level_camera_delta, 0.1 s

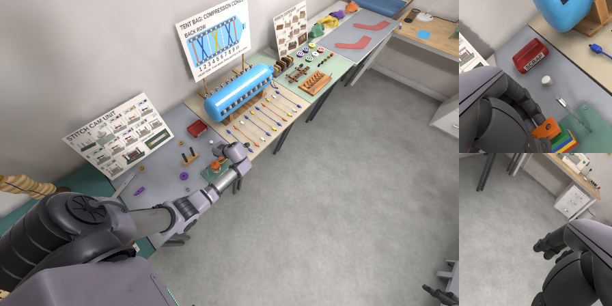R 509 587 -156, 0 100 0, 71 0 71, 96, tips 15 -12 123, 26 105 124, 5 106 125, -16 106 122, -40 102 103. L -32 818 423, 0 100 -1, 66 -1 -75, 13, tips 15 -31 124, 22 -60 125, 5 -59 125, -12 -43 55, -28 -40 51. Base. Head 45 62. Camera 916, 0 88 47, 100 0 0

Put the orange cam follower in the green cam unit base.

L500512500500500500487t501489497i500505499m500506497r500500500l500500500 B500500500 E501499
